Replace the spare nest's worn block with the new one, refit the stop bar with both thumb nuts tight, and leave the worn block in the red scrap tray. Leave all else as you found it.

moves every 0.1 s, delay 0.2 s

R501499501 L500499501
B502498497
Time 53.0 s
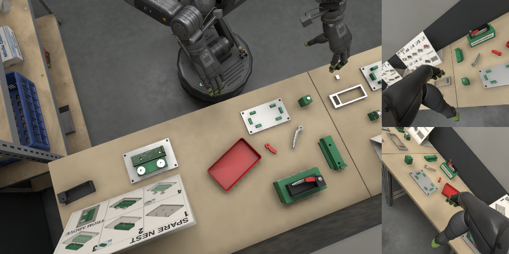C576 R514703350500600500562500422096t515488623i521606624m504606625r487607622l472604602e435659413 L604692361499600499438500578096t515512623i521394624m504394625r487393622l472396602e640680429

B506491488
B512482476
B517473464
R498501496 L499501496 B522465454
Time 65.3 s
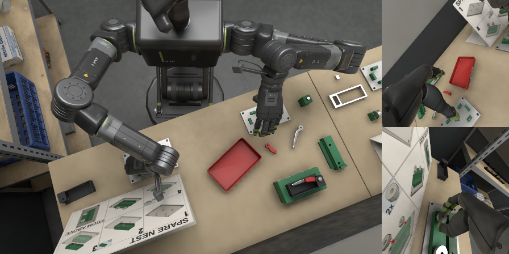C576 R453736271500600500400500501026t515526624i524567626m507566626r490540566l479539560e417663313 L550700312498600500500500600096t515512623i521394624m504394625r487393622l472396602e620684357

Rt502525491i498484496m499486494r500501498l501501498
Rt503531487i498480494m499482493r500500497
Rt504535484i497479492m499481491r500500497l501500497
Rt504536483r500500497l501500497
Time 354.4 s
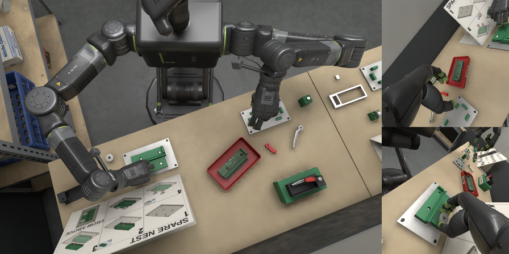C576 R451736272500600501596500527021t515526624i524562626m505563625r490542556l478542551e382690321 L548703315498600500510500600052t515487624i523420625m506419625r490459566l479461559e621684361

R497500501500541500500
R497500501499541500500
R497500501499541500500e488480519
R498499501500541500500
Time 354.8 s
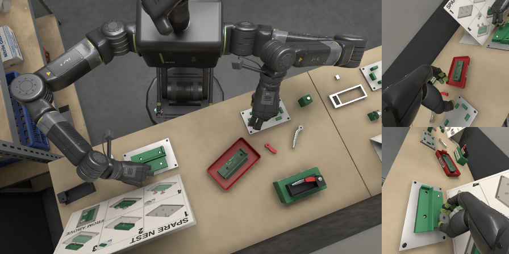C576 R451736272500600501596501471021t515527624i524562626m505563625r490542556l478542551e373686330 L548703315498600500510500600052t515487624i523420625m506419625r490459566l479461559e621684362

R498499502500540500500
R498500502500540500500
R498499502500539501500
R498499502500539501500e514478496
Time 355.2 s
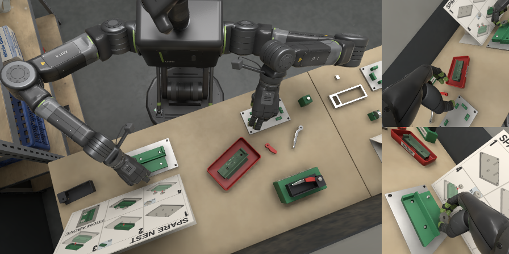C576 R452736272500600501571500430021t515527624i524562626m505563626r490542556l478542551e372679334 L548703315498600501510500600052t515487624i523420625m506419625r490459566l479461559e621683362

R498499502500540501500
R498499503500541501500
R498499503500541501500t501513496i497488496m500489495r500501499
R498499503500541501500e531484482
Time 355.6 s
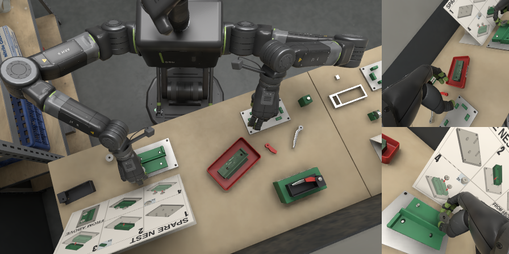C576 R452736272501600501524501403021t515527624i525563626m505563626r490542556l478542551e376670333 L548703315498600500510500600052t515487624i523420625m506419625r490459566l479461559e621683362

R498499503500541501500
R498499503500541501500e537486481
R499500503500541501500
R499500503501541501500
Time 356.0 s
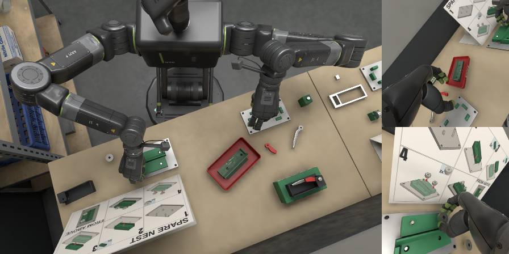C576 R453736272501600500468500405021t516527624i524563626m505563625r490543556l478542551e388665326 L548703315498600500510500600052t515487624i523420625m506419625r490459566l479461559e621683362

R499500503501541501500e536497484
R499500503501541501500
R500499503501541501500
R500499503501541500500
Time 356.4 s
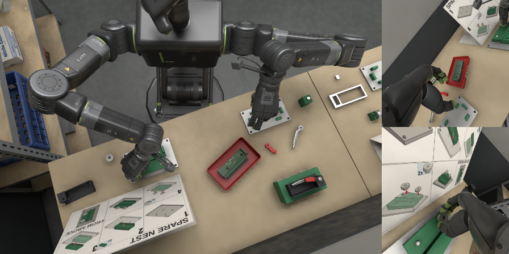C576 R453736271501600500422501437021t516527624i524563626m505562625r490543556l478542551e401662319 L548703315498600501510500600052t515487624i523420625m506419625r490459566l479461559e621683362

R500499503500541500500e526506489
R500499503500539500500t499514496i498489496
R500500503501531501500
R501500503501521500500
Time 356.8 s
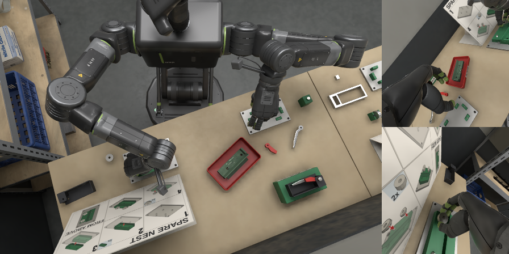C576 R452736271501600499401501490021t516526624i524562626m505562625r490543556l478542551e413664314 L548703315498600500510500600052t515487624i523420625m506419625r490459566l479461559e621683362

R501500503501511500500
hold
hold
Rt500513497i498491497m500492497
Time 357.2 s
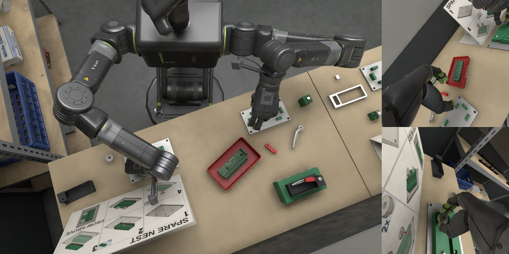C576 R452736271500600500401500516021t515526624i524562625m505562625r490543556l478542551e417667312 L548703315498600500510500600052t515487624i523420625m506419625r490459566l479461559e621683362

Rt500506499i499496499m500496499
Rt500499500i500501500m500501500
Rt500499500
Rt500498500i500501500m500501500
Rt500498500i500501500m500502500
Rt500496500i499502500m500504500
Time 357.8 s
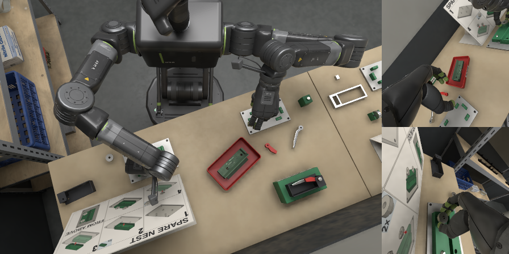C576 R452736271500600500401500516025t515525624i525565626m505564625r490543556l478542551e417667312 L548703315498600500510500600052t515487624i523420625m506419625r490459566l479461559e621684362

Rt500492500i499511499m500510500r500498504l501498502
R499499501t500495500i499512499m501509500r500499504l501497503
Ri500508499m501507500r500498507l500499504
Ri500501500m501506501r500499505l500499503
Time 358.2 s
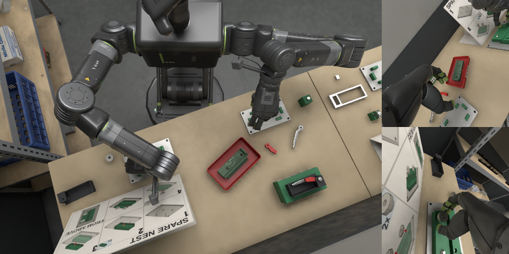C576 R453736271500600500401500515039t515518624i524575625m506571625r490541559l479540553e417667312 L548703315498600500510500600052t515487624i523420625m506419625r490459566l479461559e621683362

R498497501500495500500m500505501r500499505
R498496501500487500500m500505501r500500502l500500502
R498495501499473500500i500499500r500500502l500500502
R498497501499460500500m500499500e480488511
